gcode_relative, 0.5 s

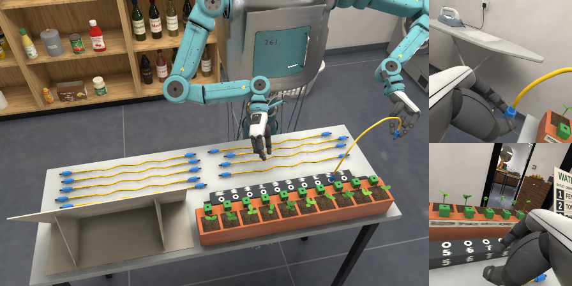R 454 -136 91, 47 20 -86, 72 -65 24, 14, tips 15 26 124, 15 67 125, 6 43 75. L 504 283 154, 60 -56 -58, -69 -73 -1, 3, tips 17 -33 124, 18 -57 125, 7 -45 62. Base. Camera 1208 -446 987, -68 12 -72, 19 98 -1

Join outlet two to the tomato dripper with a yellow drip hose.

T1 G91 G1 X-2.7 Y-29.0 Z-0.3 A-10.7 B6.7 C5.4 S14.4
T2 G91 G1 X0.0 Y0.0 Z0.0 A0.0 B0.0 C0.0 S0.0
